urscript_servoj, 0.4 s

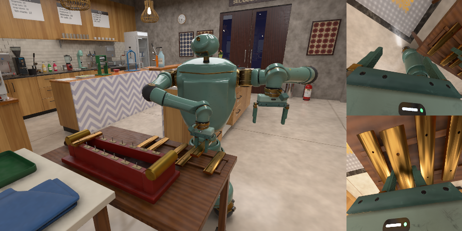R joints 98 11 -103 94 111 -92 132, 467 0 74, 0 -1 -100, -35 -94 1, 41. L joints 116 63 -94 113 138 -117 90, 468 299 242, -1 -1 -100, 0 -100 1, 110. Torso joints 228. Base. Camera 1352 42 555, -93 -20 -32, -20 98 -3
servoj([1.7175, 0.1921, -1.8023, 1.6469, 1.9424, -1.5977, 2.3085]) # right
rq_move(161) # right
servoj([2.0264, 1.0922, -1.6364, 1.9804, 2.4128, -2.0348, 1.5726]) # left
rq_move(0) # left
set_torso([0.228])
set_base([0.000, 0.000, 0.0000])

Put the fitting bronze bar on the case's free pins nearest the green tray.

servoj([1.7430, 0.2261, -1.7952, 1.6769, 1.9677, -1.6105, 2.3029]) # right
rq_move(184) # right
servoj([2.0270, 1.0920, -1.6368, 1.9831, 2.4125, -2.0347, 1.5753]) # left
set_base([0.000, 0.000, -0.0001])
